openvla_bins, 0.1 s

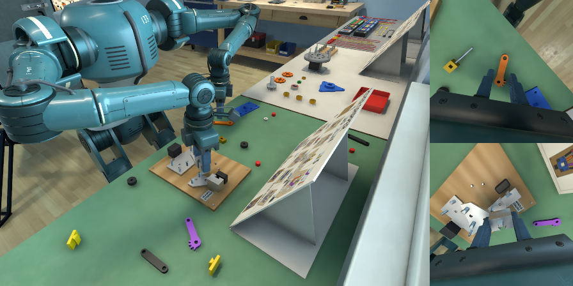R -34 51 654, 2 79 61, 45 54 -71, 39. L 21 -115 937, 3 79 61, 15 -61 78, 30. Base. Camera 1352, -2 -79 -61

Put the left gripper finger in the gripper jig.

143 127 137 127 107 112 61 128 128 128 128 128 128 70 128 128 128
